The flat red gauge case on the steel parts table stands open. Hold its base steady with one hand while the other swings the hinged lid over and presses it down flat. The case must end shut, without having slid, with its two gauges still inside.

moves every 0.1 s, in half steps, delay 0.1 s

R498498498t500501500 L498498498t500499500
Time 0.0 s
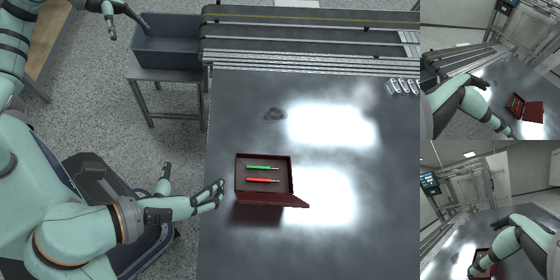C563 R494602283531553579594499465081t513490603i518589604m503589605e478622199 L453605376554545429437464431081t513510603i518411604m503411605e359619419

R508508498493496495500t500506501i500494501m500494500 L507510494502500500500i500501500
R526524499483488485500t500511501i500489501m500488500 L522530489t500490503i500506502m500504501
R547540499473480477500t500515501i500488501m500488500 L542550483504502499500t500497501i500502501m500503500
R559554498465474470500t500511500i500490500m500488500 L556566476507504496500i500502501m500504500
R563560499460472465500t500509500i500495500m500498500 L562576473507502496500
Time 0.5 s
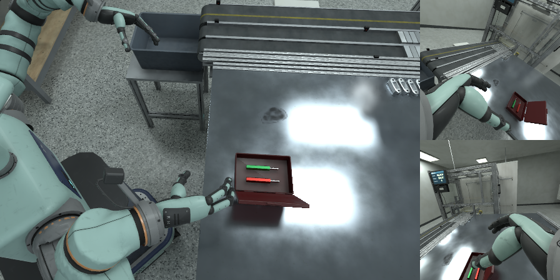C563 R502610283529561574596482477063t513502605i518577606m503578605e478628197 L460614373553547429436467430078t513505605i518414605m503413606e363622419

R559558498458472464500t500501500i500499500m500498500 L560578474507502496500m500501500
R553556499458472464500t500504500i500499500m500498500 L558578472507502496500
R549554500460472463500t500499500i500498500 L556578472507502496500t500501500
R547554499460470463500 L558578474509502496500e556558485
R543552500458470464500i500499500 L558578474509502496500e557560478
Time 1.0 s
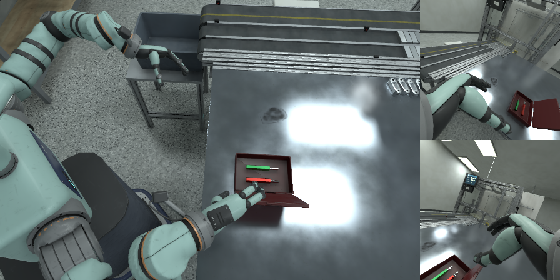C563 R518627283535575555584449516053t513507605i518573606m503573605e477647194 L477636366552550431434473430079t513507604i518415606m503415605e378634417

R541550500458472464500 L558580474509502496500
R537548501460472465500 L558578472509502496500
R531548502458472466500 L556578472511504496500
R525546501458472464500 L554580473511504496500
R522544500458470464500 L553580471513502495500
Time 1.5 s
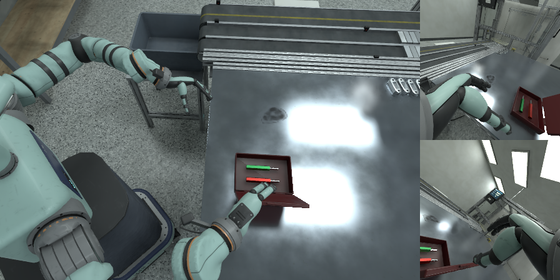C563 R530642283549579536554440559054t513506605i518572606m503573605e475661195 L494659359551556434430482431079t513507604i518415606m503415605e393650410

R520542500458470466500 L553580469513502495500
R516540501458472466500 L553582469515504495500
R513540502458472464500 L551582467517506493500
R508532500463474469500e498506500 L539572472517504493500
R504522499473480477500 L526554476513504495500
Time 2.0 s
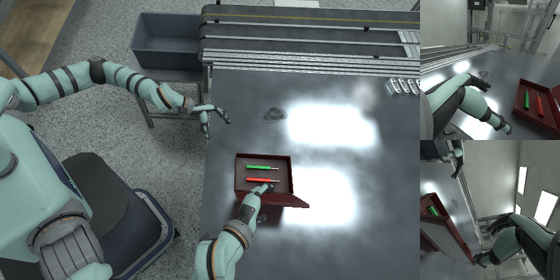C563 R536654283567571522516457589054t513506605i518572606m503573605e473664195 L509682350550562440426495433079t513507604i518415606m503415605e404663398

R500512500483488485500 L513532485509502496500
L503510495
hold
hold
hold
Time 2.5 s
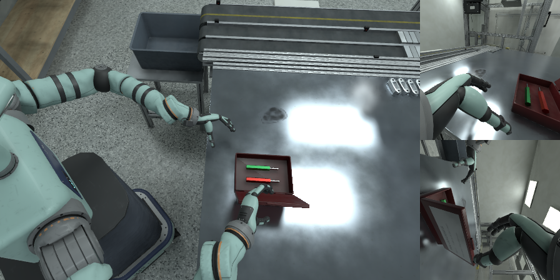C563 R537656282572567520505466594054t513506605i518572606m503573605e472665195 L512689348551564443425500433079t513507604i518415606m503415605e407667393

hold
hold
R494492499 L496494501
L494492501
hold
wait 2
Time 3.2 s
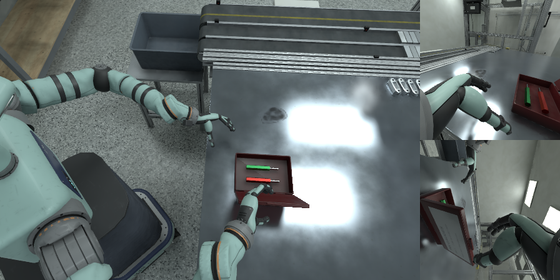C563 R537656282572567520505466594054t513506605i518572606m503573605e472664194 L512688348551564443425500433079t513507604i518415606m503415605e407667393

R504502501t500505500i500496500m500495500 L518512480t500495500i500503500m500504500
R512506500 L539528460e539504449
R520510498i500496500m500495500 L547538452500500500500i500503500m500504500e543504438
R522516500t500501500i500499500m500499500 L545538450t500496500i500503500m500505500e540506435
R519518504t500503500i500498500m500499500 L535532460t500495500i500503500
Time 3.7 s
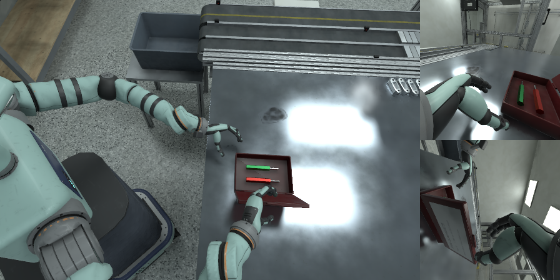C563 R540658282572567520505466594045t513511605i518568606m503568605e473665195 L521695339551564443425500434070t513502605i518418606m503419605e413668385

R514518507t500501500i500499500 L523524471i500503500m500505500
R508520509t500503500i500498500m500498500 L511514484t500496500i500503500m500505500
R506520509t499500500i500499500m500499500 L504508491t500496500i500503500m500505500
R504518509t499500500 L501502496t500496500m500505500
R502516508t500499500 Lt500496500i500503500m500505500
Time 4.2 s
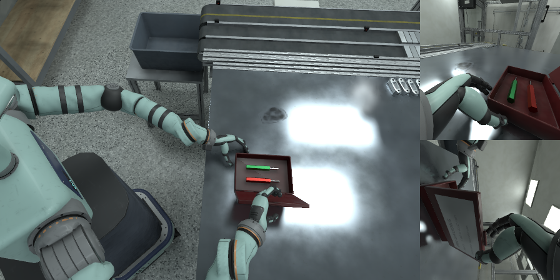C563 R545665284572567520505466594041t513513605i518567606m503567605e474668197 L526701334551564443425500434058t513496605i518424606m504427605e418669375

R499512506 Lt500496500m500505500
R497510507 L496496499t500496500i500503500m500505500
Lt500496500i500503500m500505500
Lt500496500m500505500
Lt500496500i500503500m500505500
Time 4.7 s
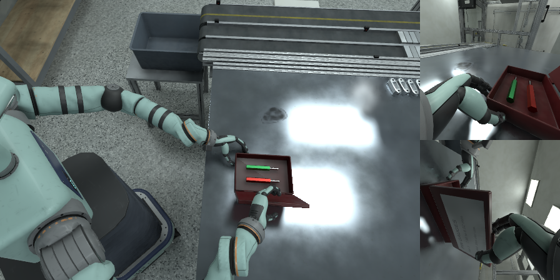C563 R545668286572567520505466594042t513512605i518567606m503567605e475670199 L526701333551564443425500433047t513490605i518427606m504434606e419669374

Lt500496500i500503500m500505500
Lt500501500i500503500m500506500
Li500503500m500501500
Li500504500
Li500504500
Lt500498500i500500499m500502500
Lt500496499i500500499m500503499
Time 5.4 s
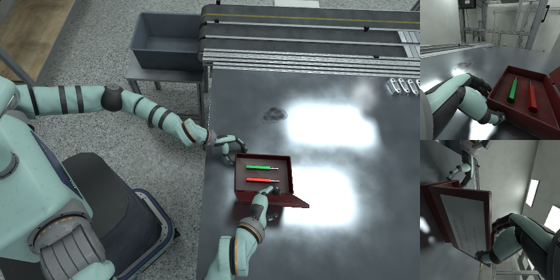C563 R545668286572567520505466594042t513512605i518567606m503567605e475670199 L526701334551564443425500433042t513490605i517432606m504439606e418669374

Lt500496500i500501500
L496496499
hold
Lt500497500i500502500m500503500
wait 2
R498492511496500501500t500505500i500495500m500495500
R500486520490498502500
R502484532484494501500t500505500i500495500
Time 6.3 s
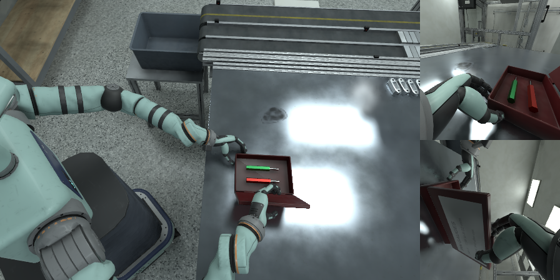C563 R545668287571567519505468595038t513514605i518564606m503564605e476669199 L526701333551564443425500433038t512487605i517433606m503440606e418669374

R500484543480492502500m500499500
R502486551476490503500
R503488555474490501500m500499500e554444544
R503494556474490501500e552460555
R501498557474490501500e549474561
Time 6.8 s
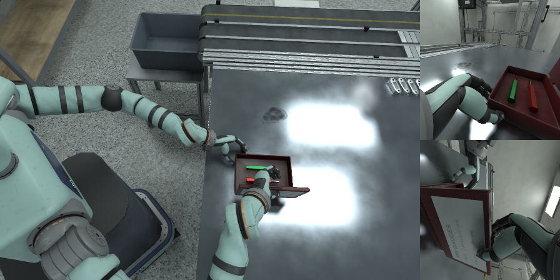C563 R547665300569572509498490599032t513517605i518561606m504562605e489654207 L526701333551564443425500433038t512487605i517433606m503441606e418669374

R501506555474490501500e546492568
R501512557474490501500
R501516555473490499500
R501518553475490497500
R500526551475490497500
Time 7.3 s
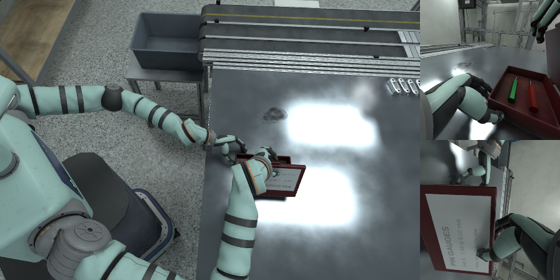C563 R548669315569572496489516598031t513517605i518561606m504561605e501652226 L526701333551564443425500433038t512487605i517433606m503441606e418669374

R499530547473490497500
R499534543475490497500
R497536537477492497500
R498536531479492496500
R497534527481494496500
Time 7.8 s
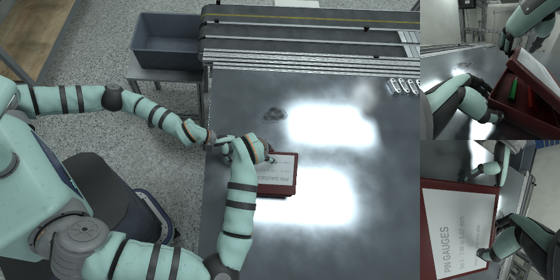C563 R549679327572568485482539590031t513517605i518561606m504561605e506655244 L526701333551564443425500433038t512487605i517433606m503441606e418669374

R497532523485494495500
R498532519487494496500
R497528515489496496500
R496522511491496498500
R497516507493496497500
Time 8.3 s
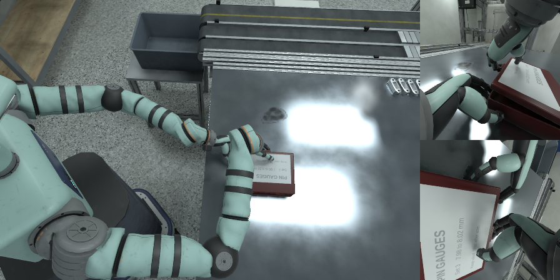C563 R549689332575563480479552583031t513517605i518561606m504561605e506659253 L526701333551564443425500433038t512487605i517433606m503441606e418669374

R496514503496498499500
R496508501498498498500
R498504500
R498502500
hold
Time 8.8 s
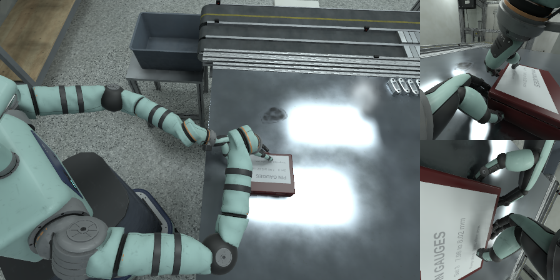C563 R549693333576562479478555581031t513517605i518561606m504561605e505661255 L526701333551564443425500433038t512487605i517433606m503441606e418669374

R496498501498500500500
R496498501
R496498501500498500500
R496500499
hold
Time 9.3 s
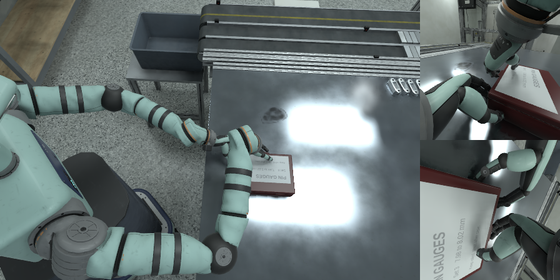C563 R549693333576562479477555580031t513517605i518561606m504561605e505661255 L526701333551564443425500433038t512487605i517433606m503441606e418669374

R498500500
R498502500
R496504499
R496506501
R498508500
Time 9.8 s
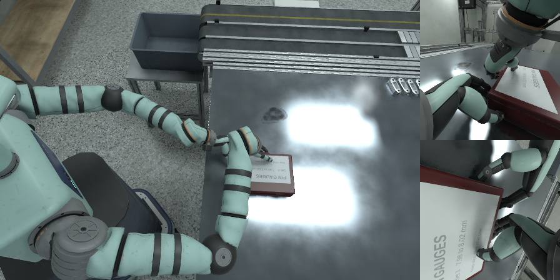C563 R549695333576562479477555580032t512517605i518561606m504561605e505662255 L526701333551564443425500433038t512487605i517433606m503441606e418669374

R498508500 Lt501497500i500501500m500503500
R498510500t502503500
Rt503504500
Rt505506500 Li500501500
Rt506508500 Lm500502499
hold
Rt507510499
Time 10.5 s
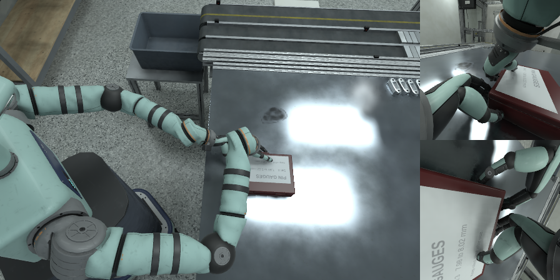C563 R549696333576561479477556580035t509513605i518561606m504561605e505663255 L526700333551564443425500433036t512486605i517434606m503441606e419669374

Rt508510499
R502504500t508507499i500504500m500504500
R503502505498500502500t509501500i500509500m500509500 L496494501t500499500m500501500
R504498509t509494500i500514500m500514500 L493490506t500501500i500499500m500499500
R503482514t508487501i500517500m500517500 L483478516t500502500i500498500m500498500
R497464515t506482500i500518499m500518500 L473462528t500504500i500496500m500494500
R484440509t500481498i500514499m500515500 L465448538500502500500t500509500i500491500m500486500
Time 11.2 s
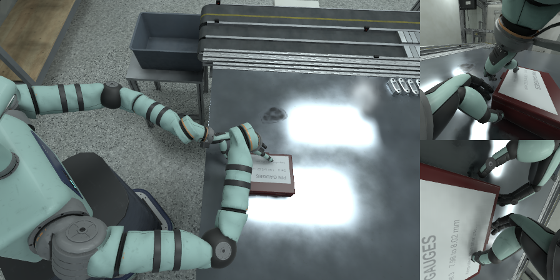C563 R550694336576562478477556579061t518504605i518578606m503577606e505662258 L524697336551564443425500433038t512487605i517432606m503440606e417669377

R469424500t495489497i500508498 L459438541t500514500i500487500m500483500e475472558
R455418491t494495498 L457432541t500517499i500484499m500481499e477466556
R448420484 L463436538t500517498i500487498m500481499e477468548
R449434482t498500500 L471450528i500492498e482474534
R458452484 L481464518i500496499
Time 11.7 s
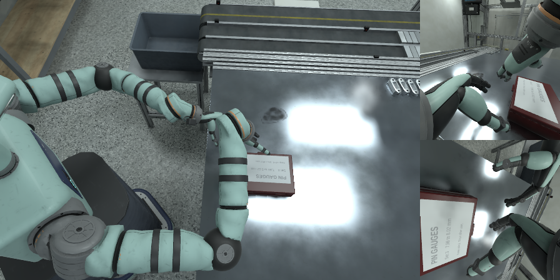C563 R540675334576561479477556580081t513489603i518586605m503589606e507652257 L514682346551564443425500434080t512507604i517413605m503415605e410663392

R476474491 L490480510
hold
hold
hold
hold
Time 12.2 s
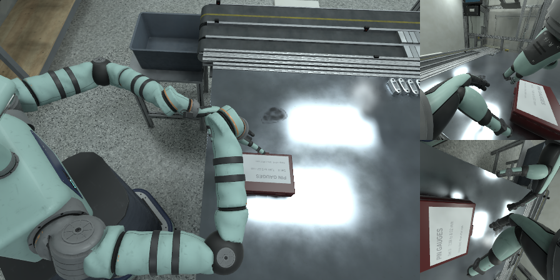C563 R536670332576562479477556580081t513490603i518586605m503589606e508648255 L513679348550564443425500434081t512510603i518411604m503410605e409661395

hold
hold
hold
hold
hold
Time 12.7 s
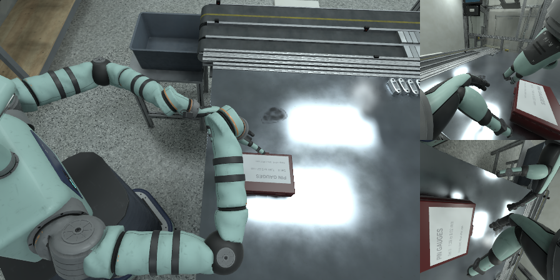C563 R536670332576562479477556580081t513490603i518586605m503589606e508648255 L513679348550564443425500434081t512511603i518411604m503410605e408661395

hold
hold
hold
hold
hold
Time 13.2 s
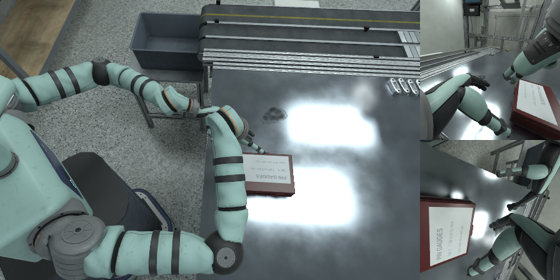C563 R536670332576562479477556580081t513490603i518586605m503589606e508648255 L513679348550564443425500434081t512511603i518411604m503410605e408661395

done
